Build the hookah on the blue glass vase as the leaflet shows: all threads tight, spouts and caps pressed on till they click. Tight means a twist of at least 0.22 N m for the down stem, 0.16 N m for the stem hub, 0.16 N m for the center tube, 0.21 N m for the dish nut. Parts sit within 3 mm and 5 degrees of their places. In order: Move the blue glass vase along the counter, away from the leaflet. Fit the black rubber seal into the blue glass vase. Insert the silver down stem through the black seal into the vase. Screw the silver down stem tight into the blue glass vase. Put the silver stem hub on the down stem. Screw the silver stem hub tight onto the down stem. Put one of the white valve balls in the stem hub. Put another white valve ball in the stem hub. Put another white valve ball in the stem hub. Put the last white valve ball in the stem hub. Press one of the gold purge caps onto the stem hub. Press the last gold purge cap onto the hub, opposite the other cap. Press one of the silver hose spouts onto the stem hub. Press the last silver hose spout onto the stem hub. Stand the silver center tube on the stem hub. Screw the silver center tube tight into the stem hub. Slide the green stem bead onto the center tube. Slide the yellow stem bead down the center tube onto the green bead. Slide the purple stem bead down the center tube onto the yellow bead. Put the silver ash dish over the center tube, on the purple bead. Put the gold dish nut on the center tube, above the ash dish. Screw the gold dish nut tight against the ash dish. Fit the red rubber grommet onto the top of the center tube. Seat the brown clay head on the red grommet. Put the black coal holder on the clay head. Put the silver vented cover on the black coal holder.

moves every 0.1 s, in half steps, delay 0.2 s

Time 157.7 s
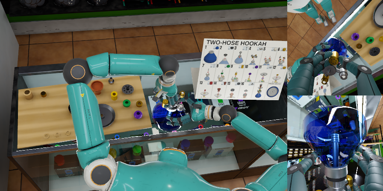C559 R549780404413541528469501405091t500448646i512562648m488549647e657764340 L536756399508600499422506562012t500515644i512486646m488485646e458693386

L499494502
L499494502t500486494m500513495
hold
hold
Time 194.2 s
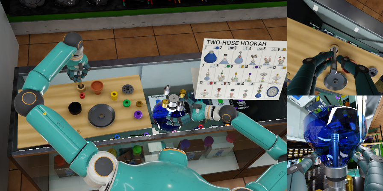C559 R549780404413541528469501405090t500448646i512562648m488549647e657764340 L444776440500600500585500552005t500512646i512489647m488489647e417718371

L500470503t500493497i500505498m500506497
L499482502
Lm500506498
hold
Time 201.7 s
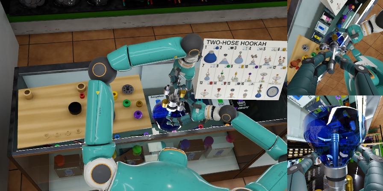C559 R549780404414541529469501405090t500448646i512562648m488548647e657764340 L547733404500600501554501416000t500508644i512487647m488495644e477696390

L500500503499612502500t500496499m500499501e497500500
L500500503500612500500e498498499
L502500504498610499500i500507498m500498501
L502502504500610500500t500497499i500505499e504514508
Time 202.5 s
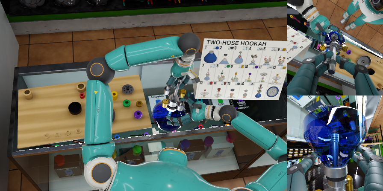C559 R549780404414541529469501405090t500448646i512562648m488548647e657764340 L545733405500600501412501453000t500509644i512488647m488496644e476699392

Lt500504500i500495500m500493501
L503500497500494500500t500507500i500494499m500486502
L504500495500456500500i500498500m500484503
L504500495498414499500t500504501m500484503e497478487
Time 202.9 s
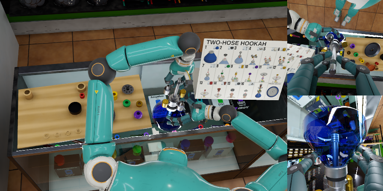C559 R549780404414541529469501405090t500448646i512562648m488548647e657764340 L545733405500600500402500480005t500512645i512484647m488496644e477701393

L503502497498394499500i500501500m500491502
L503500500500392500500m500499501
L504502501500392500500m500504500e500478487
L506500499500392500500
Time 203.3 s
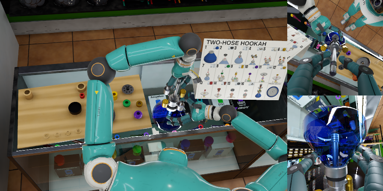C559 R549780404413541529469501405090t500448646i512562648m488548647e657764340 L546733404500600500426500433020t500518645i512482647m488479647e476697391

L504502501498392499500e500476484
L503500503500392497500
L502500504501392498500
L505500504500392500500
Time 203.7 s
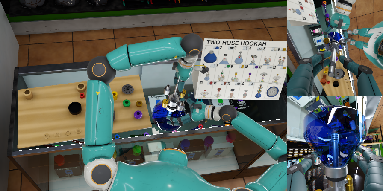C559 R549780404413541529469501405090t500448646i512562648m488548647e657764340 L547733404500600500497500400019t500518646i512482647m488482647e477692388

L505500507500392500500e505476481
L503502505498392499500e505472478
L501500506501392498500
L501500508501390498500
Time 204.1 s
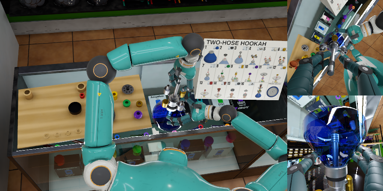C559 R549780404413541528469501405090t500448646i512562648m488548647e657764340 L548733404500600500571500429019t500518646i512482647m488482647e477688385

L501500508500392500500
L499502507498392499500e507478479
L498502506501392498500
L496500505500392500500
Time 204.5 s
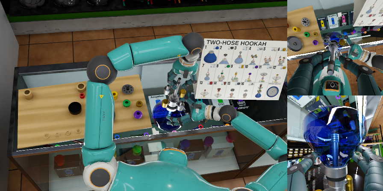C559 R549780404413541529469501405090t500448646i512562648m488548647e657764340 L548733405500600500600500503018t500518646i512482647m488482647e478683381

L498500506498392499500
L496500507500392500500e509476474
L495500506500392500500e507474470
L495500503501392498500e507476472
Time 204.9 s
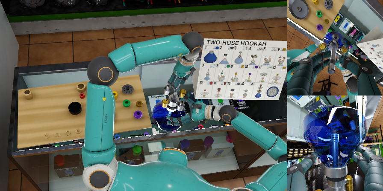C559 R549780404413541529469501405090t500448646i512562648m488548647e657764340 L547733406500600500567500575018t500518646i512482647m488482647e479679376

L494500501501392498500
L494502501498392499500
L494500501498392499500e500492490
L496500499500392500500e497498497
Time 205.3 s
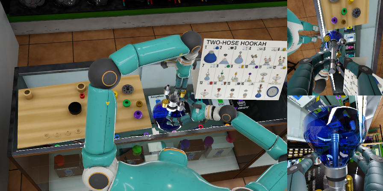C559 R549780404413541529469501405090t500448646i512562648m488548647e657764340 L546733406500600501492500600018t500518646i512482647m488482647e481673370

L496502499500392500500e494500501
L498502499500392500500t500496500i500505500m500505500e497500497
L498500499500392497500t500495500i500506500m500506500
L498502499500398497500t500495500
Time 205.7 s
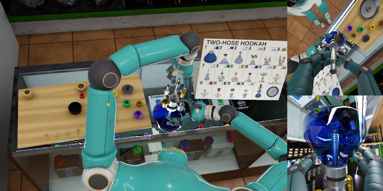C559 R549780404413541529469501405090t500448646i512562648m488548647e657764340 L545733406500600500422500563018t500518646i512482647m488482647e481672369

L498500499500436500500
Lt500496499i500504499m500504499
Lt500497500i500503500m500503500
L500500503500500500500t500496498i500504498m500504498
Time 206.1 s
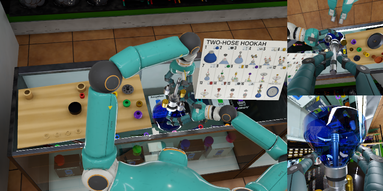C559 R549780404413541529469501405090t500448646i512562648m488548647e657764340 L545733405500600500400500500008t500513646i512488647m488488647e482670365

Lt500492496i500506497m500506497
L499500502500508500500i500507497
L499500504500544500500t500493497i500505498
L501500506500584500500t500492497i500506498m500506498
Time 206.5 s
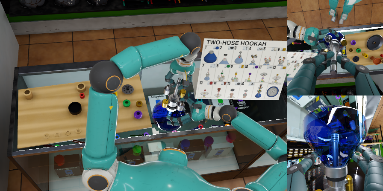C559 R549780404413541529469501405090t500448646i512562648m488548647e657764340 L545733405500600500400500499003t500511645i512491646m488490646e483670365

L502500507499604502500t500491496m500506498
L502500507499608502500
L505500507500608500500
L505502507500608500500e494522526
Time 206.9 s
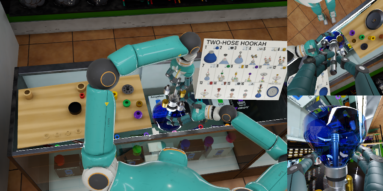C559 R549780404413541529469501405090t500448646i512562648m488548647e657764340 L545733405500600500418500557002t500510645i512491646m488491646e480673370

L505502507500608500500e496520523
L506502505500610500500t500493497m500505498
L507502504499610502500
L507500504500608500500
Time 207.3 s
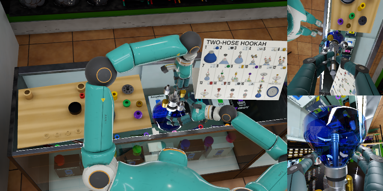C559 R549780404413541529469501405090t500448646i512562648m488548647e657764340 L546733406500600500485500599001t500510644i512491646m488491646e478678376

L509502502500608500500i500506498
L507502501500608500500t500494498e500518516
L508502499500608500500t500495498m500505498
L507502498500608500500
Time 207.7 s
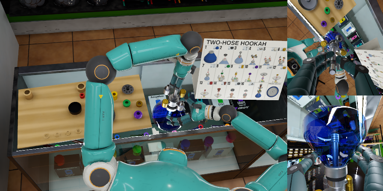C559 R549780404414541529469501405090t500448646i512562648m488548647e657764340 L547733406500600500562500578001t500509644i512490646m488491646e477684381

L507502498500610500500t500496498i500506497m500505498
L505502497500610500500
L505502497500608500500t500497499i500506498m500504499
L503502497500608500500i500508497m500505498e500518513
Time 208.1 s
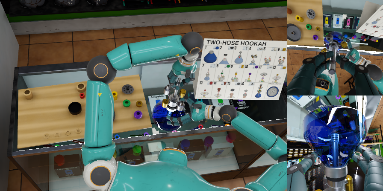C559 R549780404414541529469501405090t500448646i512562648m488548647e657764340 L547733405500600500600500509002t500509644i512489647m488490646e477688385

L503502497500610500500t500496498i500507498
L503504497500610500500t500495498
L501504498500608500500
L501502498500608500500e501518511
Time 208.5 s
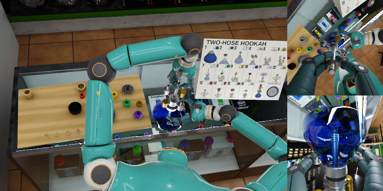C559 R549780404414541529469501405090t500448646i512562648m488548647e657764340 L547733404500600500575500434002t500509644i512489647m488491646e477693388

L500502500499610502500t500496499e499502502
L500502500500610500500
L500502500500610500500m500504499e497502500
L499502502500610500500t500497498i500505498e498498499
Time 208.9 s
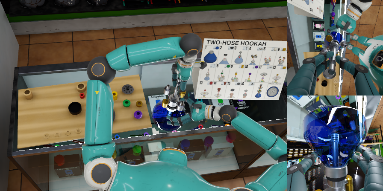C559 R549780404413541529469501405090t500448646i512562648m488548647e657764340 L546733404500600500504500400001t500509645i512489647m488491646e477696391

L500502503500610500500m500503499
L500504503499608502500t500498499m500502499
L500502503500608503500t500500499i500501499m500499500e507518511
L500502503500602500500t500505501i500496500m500494501
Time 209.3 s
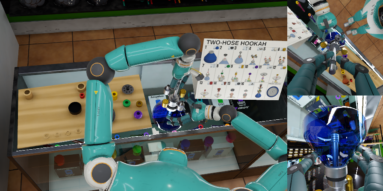C559 R549780404413541529469501405090t500448646i512562648m488548647e657764340 L545733404500600500430500429001t500510644i512490646m488492646e476698392

L502502501500566500500t500508501i500493500m500490501
Lt500508501i500493500m500489501
Lm500492500
L500502500499492502500t500502500i500498500m500497500
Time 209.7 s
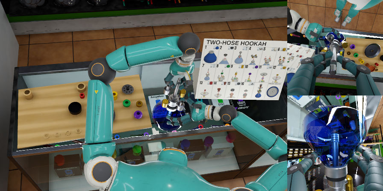C559 R549780404413541529469501405090t500448647i512562648m488548647e657764340 L545734405500600500402500480012t500515645i512486646m488486646e476701394

L500502500500456500500
L501502498500416500500m500501500e496480489
L503500497498396499500
L504500498498392499500
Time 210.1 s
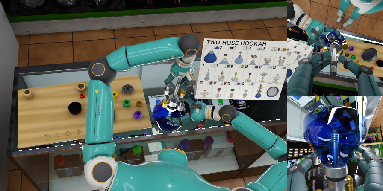C559 R549780404413541528469501405090t500448646i512562648m488548647e657764340 L545734404500600500409500458019t500519646i512482646m488482646e477701393

L504502501500390500500e499476486
L504500501500392500500
L504500501501392498500
L505500504501392498500
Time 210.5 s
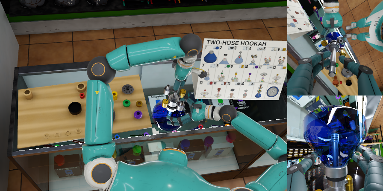C559 R549780404413541528469501405090t500448646i512562648m488548647e657764340 L546734404500600500468500405019t500519646i512482646m488482646e476696391

L505500504498392499500e503476481
L505500504498392499500
L505500504501392498500
L502504507500390500500e506478484
